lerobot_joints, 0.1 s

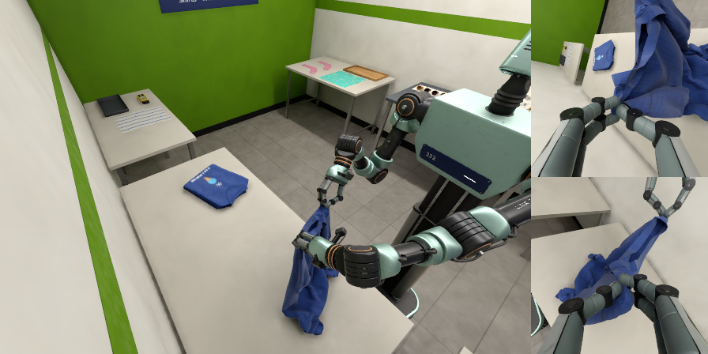R joints 7 3 134 27 -96 32, 503 -144 1234, 62 40 -67, 78 -40 48, 0, tips 0 -5 142, 12 7 144, -12 8 144. L joints 65 -10 38 42 -89 -53, 693 -33 1262, 7 -75 -66, -37 59 -71, 0, tips 0 4 141, 12 -8 145, -12 -6 144. Torso joints 930. Base. Camera 974 277 1895, -35 -66 -67, -88 47 0
{"right_j1.pos": 6.5, "right_j2.pos": 3.4, "right_j3.pos": 134.2, "right_j4.pos": 26.7, "right_j5.pos": -96.3, "right_j6.pos": 31.8, "right_grip.pos": 0, "right_thumb_x.pos": 0.0, "right_thumb_y.pos": -4.7, "right_thumb_z.pos": 141.7, "right_index_x.pos": 11.5, "right_index_y.pos": 7.1, "right_index_z.pos": 144.3, "right_middle_x.pos": -11.5, "right_middle_y.pos": 7.9, "right_middle_z.pos": 144.4, "left_j1.pos": 65.1, "left_j2.pos": -10.1, "left_j3.pos": 38.0, "left_j4.pos": 42.4, "left_j5.pos": -89.2, "left_j6.pos": -52.7, "left_grip.pos": 0, "left_thumb_x.pos": 0.0, "left_thumb_y.pos": 4.1, "left_thumb_z.pos": 141.3, "left_index_x.pos": 11.5, "left_index_y.pos": -7.9, "left_index_z.pos": 144.9, "left_middle_x.pos": -11.5, "left_middle_y.pos": -6.2, "left_middle_z.pos": 144.1, "t1.pos": 929.9, "forward.pos": 0.0, "left.pos": 0.0, "turn_left.pos": 0.0}

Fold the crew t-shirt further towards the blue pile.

{"right_j1.pos": 6.9, "right_j2.pos": 6.0, "right_j3.pos": 133.2, "right_j4.pos": 28.9, "right_j5.pos": -95.0, "right_j6.pos": 33.4, "right_grip.pos": 0, "right_thumb_x.pos": 0.0, "right_thumb_y.pos": 15.2, "right_thumb_z.pos": 129.4, "right_index_x.pos": 11.5, "right_index_y.pos": -10.6, "right_index_z.pos": 135.8, "right_middle_x.pos": -11.5, "right_middle_y.pos": -8.8, "right_middle_z.pos": 136.1, "left_j1.pos": 67.0, "left_j2.pos": -10.5, "left_j3.pos": 34.0, "left_j4.pos": 42.2, "left_j5.pos": -87.5, "left_j6.pos": -53.6, "left_grip.pos": 0, "left_thumb_x.pos": 0.0, "left_thumb_y.pos": -15.1, "left_thumb_z.pos": 129.4, "left_index_x.pos": 11.5, "left_index_y.pos": 10.7, "left_index_z.pos": 135.7, "left_middle_x.pos": -11.5, "left_middle_y.pos": 10.1, "left_middle_z.pos": 135.7, "t1.pos": 929.9, "forward.pos": 23.3, "left.pos": -32.3, "turn_left.pos": -1.1}
